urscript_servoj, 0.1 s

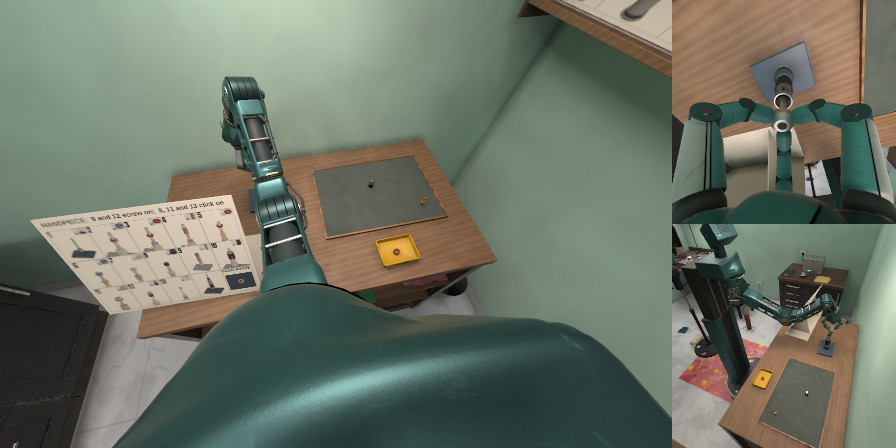R joints 2 56 75 20 -95 156, 669 23 1000, 0 0 -100, -86 -51 -1, 22, tips 0 -21 136, 15 9 136, -16 9 136. Torso joints 614. Base. Camera 98 -25 1493, 48 -19 -86, -36 -93 0
servoj([0.0263, 0.9796, 1.3039, 0.3548, -1.6531, 2.7243])
rq_move(217)
set_thumb([0.000, -0.021, 0.136])
set_index([0.015, 0.009, 0.136])
set_middle([-0.016, 0.009, 0.136])
set_torso([0.614])
set_base([0.000, 0.000, 0.0000])

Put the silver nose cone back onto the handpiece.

servoj([0.0268, 0.9659, 1.3078, 0.3547, -1.6443, 2.7206])
rq_move(243)
set_thumb([0.000, -0.013, 0.132])
set_index([0.003, 0.001, 0.127])
set_middle([-0.005, 0.002, 0.128])
set_base([0.000, 0.000, -0.0001])
